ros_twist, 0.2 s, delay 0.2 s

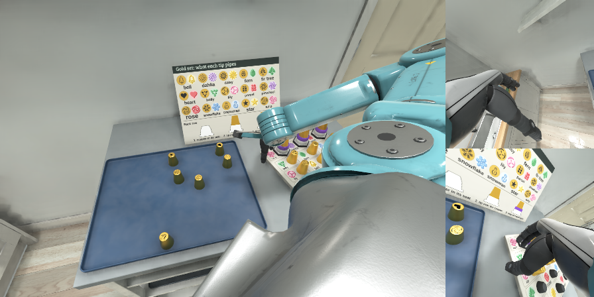R 267 -502 925, 0 0 -100, 27 -96 0, 50, tips 15 14 125, 21 79 125, 4 79 126. L 520 226 1426, 0 0 -100, -100 0 0, 96, tips 15 12 123, 21 -106 124, 4 -106 125. Base. Head -52 46. Camera 104 -63 1406, 43 -55 -72, -79 -62 0

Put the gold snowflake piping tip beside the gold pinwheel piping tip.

right_twist: {linear: {x: 0.160, y: 0.151, z: -0.002}, angular: {x: 0.00, y: 0.00, z: 0.50}}
right_gripper: {position: 0.050}
right_thumb: {thumb_x: 0.000, thumb_y: 0.000, thumb_z: 0.000}
right_index: {index_x: 0.000, index_y: 0.000, index_z: 0.000}
right_middle: {middle_x: 0.000, middle_y: 0.000, middle_z: 0.000}
left_twist: {linear: {x: 0.000, y: 0.000, z: 0.000}, angular: {x: 0.00, y: 0.00, z: 0.00}}
left_gripper: {position: 0.096}
left_thumb: {thumb_x: 0.000, thumb_y: 0.000, thumb_z: 0.000}
left_index: {index_x: 0.000, index_y: 0.000, index_z: 0.000}
left_middle: {middle_x: 0.000, middle_y: 0.000, middle_z: 0.000}
cmd_vel: {linear: {x: 0.000, y: 0.000}, angular: {z: 0.00}}
head: {pan: 0.00, tilt: 0.00}
